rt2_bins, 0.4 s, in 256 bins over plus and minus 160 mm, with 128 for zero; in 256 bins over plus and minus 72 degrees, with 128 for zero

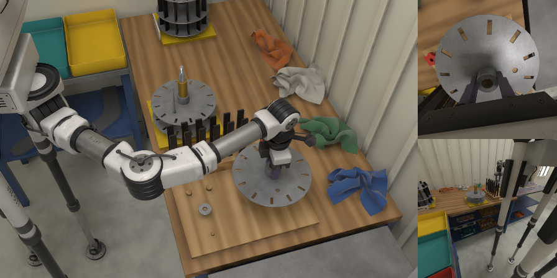R 843 -101 988, -1 1 -100, 11 -99 -1, 40. Base. Camera 616 -812 1987, 4 64 -77, 100 -7 0

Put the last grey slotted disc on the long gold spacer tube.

0 109 156 192 128 128 116 184 128 128 128
